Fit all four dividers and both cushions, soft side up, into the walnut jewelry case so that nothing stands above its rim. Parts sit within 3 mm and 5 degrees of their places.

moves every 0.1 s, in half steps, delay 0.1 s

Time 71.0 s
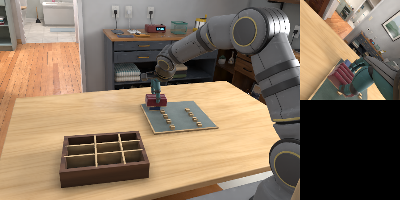C525 R511599462503600504482496598043t512511604i518566605m503567605e556519377

R426486388503498493500
R425486389503498493500
R424492388504498495500
R425496386504498495500
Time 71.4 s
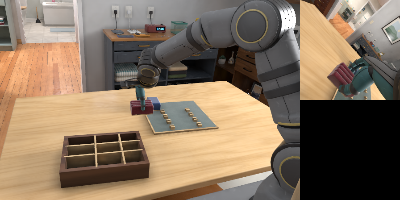C525 R498597442506600506480495598043t512511604i518566605m503567605e552515366

R428500384504496495500
R430500383504496495500
R427502382
R423504383504498495500
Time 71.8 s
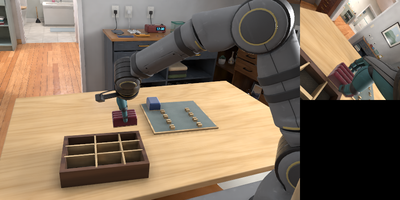C525 R486597423509599509478493597043t512511604i518566605m503567605e549513358

R423506383504498495500
R427508385504498495500
R430508390502496496500
R436510398502496496500
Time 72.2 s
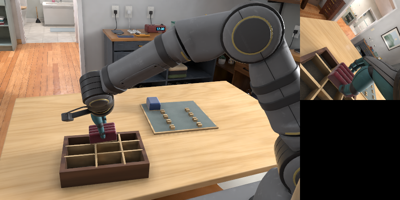C525 R471598399512599512477491597043t512511604i518566605m503567605e542516352

R446510416502498496500
R460512435503498498500
R477512460
R489512481
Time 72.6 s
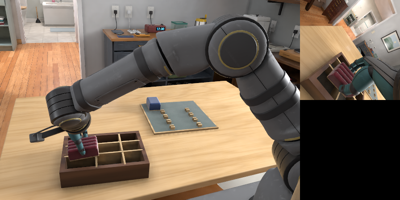C525 R462600385514598514475490596043t512511604i518566605m503567605e535521348

R498506494
R500502500
hold
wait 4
R502504503500502500500
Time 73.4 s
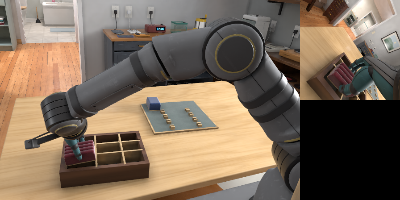C525 R461601383514598514475489596043t512511604i518566605m503567605e533522347

R503508505500504497500
R502512503
R501510502
R502510499
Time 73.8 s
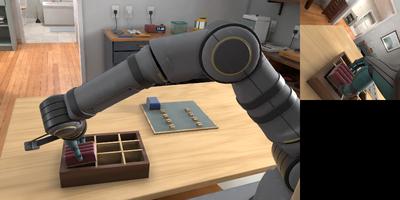C525 R461603383515598514476489597043t512511604i518566605m503567605e532523347

R503506498
R502504496
R500504497
R499504498
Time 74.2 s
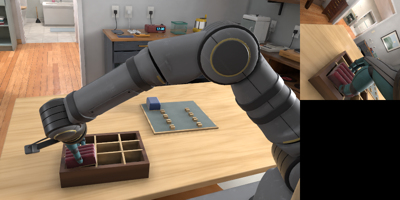C525 R461604383515598514476489597043t512511604i518566605m503567605e532523347

R497504500
R497504500
R494504499
R496502501497500502500
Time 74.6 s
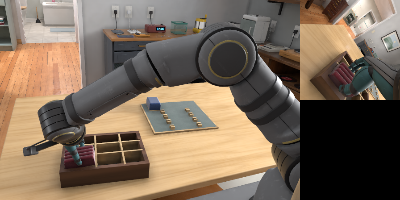C525 R460605382515598514476489597043t512511604i518566605m503567605e531524347

R498502501495500503500
R502504503490500510500
R506506505486500512500
R509508509483500514500
